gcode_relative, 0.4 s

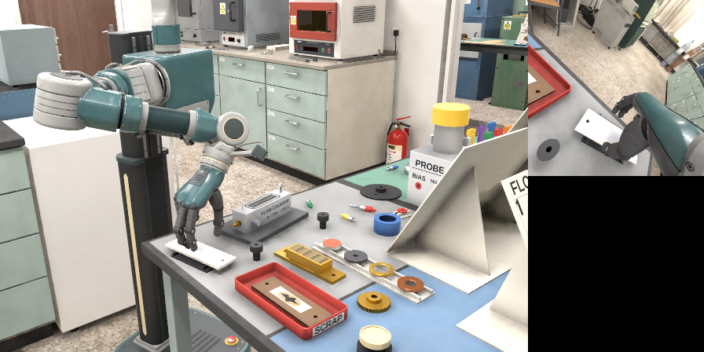R 443 -336 57, 3 0 -100, -10 -100 0, 57, tips 15 11 125, 24 83 125, 6 83 125, -10 40 66, -21 40 60. Base. Camera 1084 -1032 524, -54 77 -34, 82 57 -2

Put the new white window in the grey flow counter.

G91 G1 X-14.6 Y2.3 Z-0.4 A-0.2 B0.9 C0.9 S56.9
